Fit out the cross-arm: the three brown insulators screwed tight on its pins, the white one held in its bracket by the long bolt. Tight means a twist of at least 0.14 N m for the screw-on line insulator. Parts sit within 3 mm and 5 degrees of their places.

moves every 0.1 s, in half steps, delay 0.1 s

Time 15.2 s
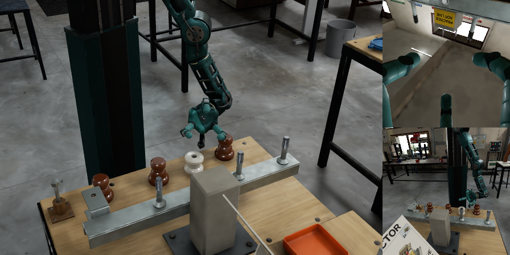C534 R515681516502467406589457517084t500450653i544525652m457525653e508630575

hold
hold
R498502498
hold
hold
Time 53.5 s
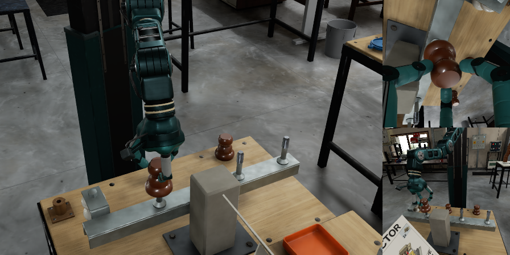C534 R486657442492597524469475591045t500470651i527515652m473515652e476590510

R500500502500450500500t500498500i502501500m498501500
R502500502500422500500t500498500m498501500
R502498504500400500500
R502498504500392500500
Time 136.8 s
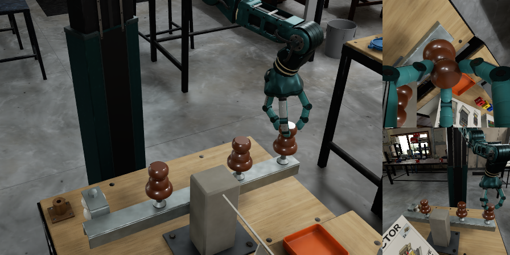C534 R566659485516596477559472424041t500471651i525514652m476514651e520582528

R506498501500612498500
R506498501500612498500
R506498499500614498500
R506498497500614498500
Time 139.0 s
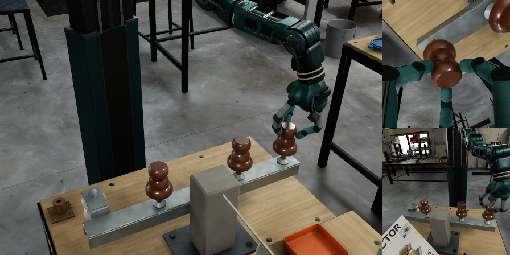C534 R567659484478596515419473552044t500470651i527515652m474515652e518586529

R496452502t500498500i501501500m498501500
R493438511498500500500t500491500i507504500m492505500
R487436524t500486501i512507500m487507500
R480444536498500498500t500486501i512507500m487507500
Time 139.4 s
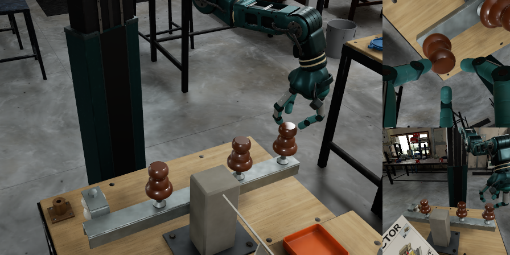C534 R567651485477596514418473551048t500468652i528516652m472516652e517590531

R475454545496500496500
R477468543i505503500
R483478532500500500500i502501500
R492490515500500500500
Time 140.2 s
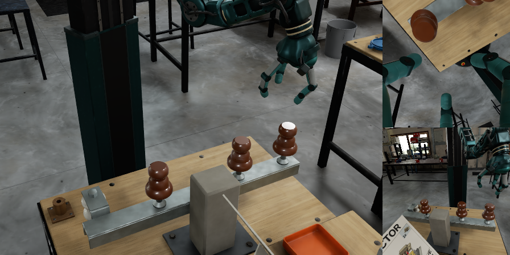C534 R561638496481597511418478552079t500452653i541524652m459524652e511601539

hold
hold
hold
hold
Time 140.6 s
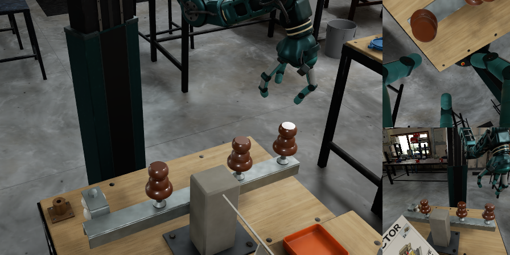C534 R561638496480597511418477552079t500452653i541524652m459524652e511601539

hold
hold
hold
hold
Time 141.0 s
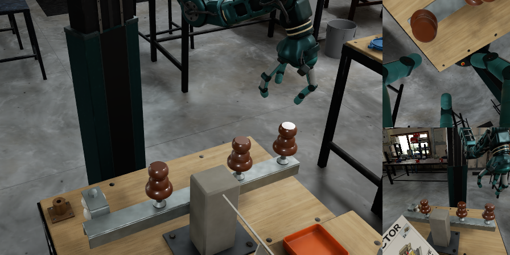C534 R561638496480597511418477552079t500452653i541524652m459524652e511601539

hold
hold
hold
hold
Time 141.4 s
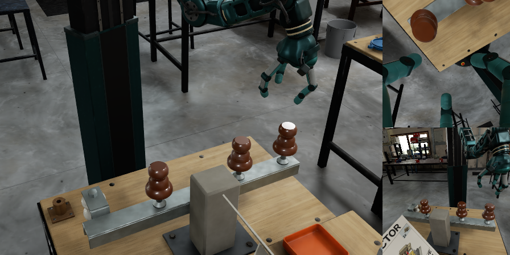C534 R561638496480597511418477552079t500452653i541524652m459524652e511601539

done
